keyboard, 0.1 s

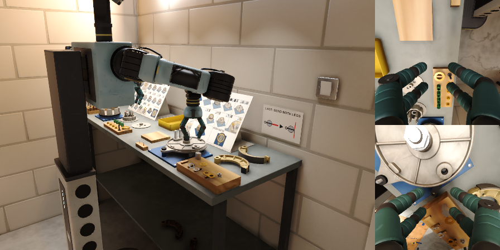R 25 405 1197, 0 100 -5, 100 0 1, 39, tips 19 -28 131, 19 28 131, -19 27 131, -19 -27 131. L -300 327 1525, -1 100 0, -81 -1 -59, 32, tips 19 24 131, 19 -24 131, -19 -24 131, -19 23 131. Base. Camera 527, 0 29 96, 100 0 0

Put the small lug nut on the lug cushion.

R> d9 f2 s17 q7 x1
